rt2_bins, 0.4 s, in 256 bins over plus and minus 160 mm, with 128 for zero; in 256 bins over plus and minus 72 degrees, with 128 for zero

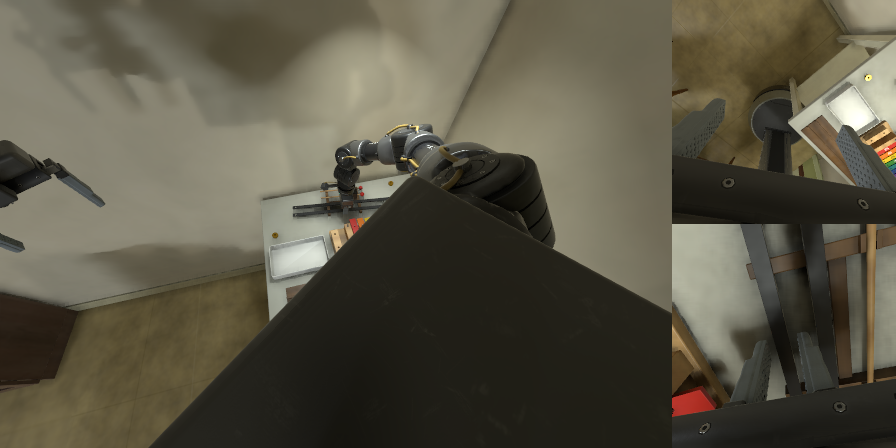R 453 -519 30, 0 0 -100, 75 -66 0, 28. L 589 102 503, 0 0 -100, 0 -100 0, 110. Base. Head -49 57. Camera 96 -53 819, 36 -41 -84, -75 -66 0

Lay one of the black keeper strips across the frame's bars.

0 128 128 125 128 128 128 191 128 128 128 128 128 128 0 128 128 128 128 128
